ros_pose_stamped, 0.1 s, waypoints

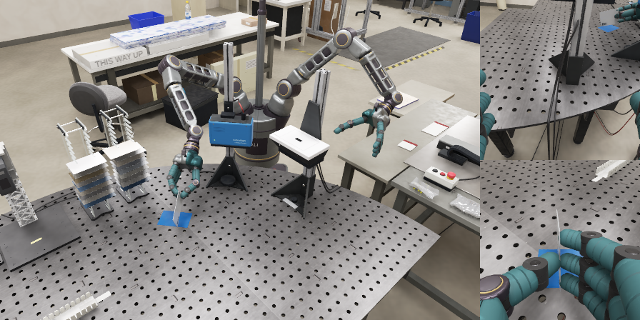R 944 -345 115, 89 -7 -46, -7 -100 1, 0, tips 0 -13 231, 37 10 233, 0 11 233, -37 11 233. L 581 549 250, 67 -64 -38, -67 -74 4, 202, tips 0 120 232, 37 -117 234, 0 -117 234, -37 -117 234. Camera 2254 52 1276, -81 -7 -58, -8 100 0
right_pose: {position: {x: 0.9443, y: -0.3453, z: 0.1150}, orientation: {x: 0.854, y: -0.030, z: 0.520, w: 0.022}}
right_gripper: {position: 0.0000}
right_thumb: {thumb_x: 0.0000, thumb_y: -0.0132, thumb_z: 0.2307}
right_index: {index_x: 0.0368, index_y: 0.0101, index_z: 0.2332}
right_middle: {middle_x: 0.0000, middle_y: 0.0106, middle_z: 0.2333}
right_ring: {ring_x: -0.0368, ring_y: 0.0109, ring_z: 0.2333}
left_pose: {position: {x: 0.5806, y: 0.5491, z: 0.2500}, orientation: {x: 0.778, y: -0.288, z: 0.515, w: 0.218}}
left_gripper: {position: 0.2017}
left_thumb: {thumb_x: 0.0000, thumb_y: 0.1196, thumb_z: 0.2318}
left_index: {index_x: 0.0368, index_y: -0.1169, index_z: 0.2345}
left_middle: {middle_x: 0.0000, middle_y: -0.1169, middle_z: 0.2345}
left_ring: {ring_x: -0.0368, ring_y: -0.1169, ring_z: 0.2345}

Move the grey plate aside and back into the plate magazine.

right_pose: {position: {x: 0.9442, y: -0.3485, z: 0.1550}, orientation: {x: 0.857, y: -0.029, z: 0.514, w: 0.018}}
right_thumb: {thumb_x: 0.0000, thumb_y: 0.0055, thumb_z: 0.2221}
right_index: {index_x: 0.0369, index_y: -0.0025, index_z: 0.2279}
right_middle: {middle_x: 0.0000, middle_y: -0.0030, middle_z: 0.2267}
right_ring: {ring_x: -0.0369, ring_y: -0.0028, ring_z: 0.2268}
left_pose: {position: {x: 0.5812, y: 0.5490, z: 0.2498}, orientation: {x: 0.778, y: -0.288, z: 0.515, w: 0.217}}
